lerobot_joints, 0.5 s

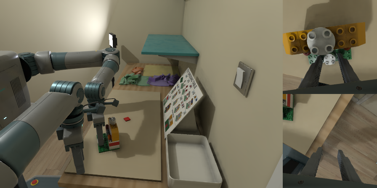R joints 93 49 -83 130 -82 96 -118, 462 -220 917, 0 0 -100, 32 -95 0, 44. L joints 93 20 -100 119 -92 81 -63, 469 22 815, 0 0 -100, 32 -95 0, 44. Torso joints 603. Base. Camera 658 -642 1384, 1 90 -44, 100 0 2
{"right_j1.pos": 93.0, "right_j2.pos": 49.4, "right_j3.pos": -82.7, "right_j4.pos": 129.6, "right_j5.pos": -82.4, "right_j6.pos": 96.0, "right_j7.pos": -117.7, "right_grip.pos": 35, "left_j1.pos": 92.8, "left_j2.pos": 19.9, "left_j3.pos": -100.3, "left_j4.pos": 118.7, "left_j5.pos": -92.4, "left_j6.pos": 80.8, "left_j7.pos": -62.7, "left_grip.pos": 34, "t1.pos": 602.9, "forward.pos": 0.0, "left.pos": 0.0, "turn_left.pos": 0.0}

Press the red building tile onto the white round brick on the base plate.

{"right_j1.pos": 93.0, "right_j2.pos": 49.4, "right_j3.pos": -82.7, "right_j4.pos": 129.6, "right_j5.pos": -82.4, "right_j6.pos": 96.1, "right_j7.pos": -117.7, "right_grip.pos": 35, "left_j1.pos": 101.6, "left_j2.pos": 23.4, "left_j3.pos": -93.4, "left_j4.pos": 118.6, "left_j5.pos": -80.4, "left_j6.pos": 85.7, "left_j7.pos": -66.1, "left_grip.pos": 34, "t1.pos": 602.7, "forward.pos": 0.0, "left.pos": 0.0, "turn_left.pos": 0.0}
